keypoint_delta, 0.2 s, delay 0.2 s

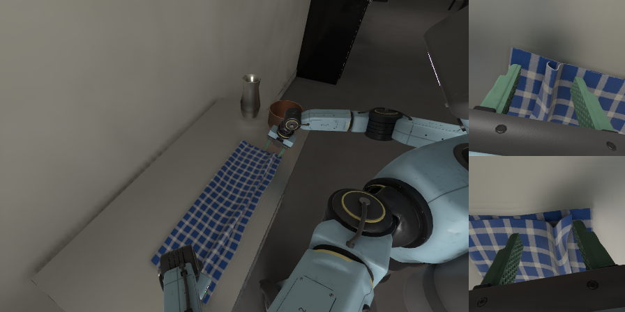R 177 703 690, -23 97 12, 85 26 -45, 60. L -122 703 137, 0 100 0, -89 0 47, 59. Camera 743, -1 73 68, 100 1 0

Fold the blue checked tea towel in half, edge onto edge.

R503479498503502499504500498 L503482498501499499501499499
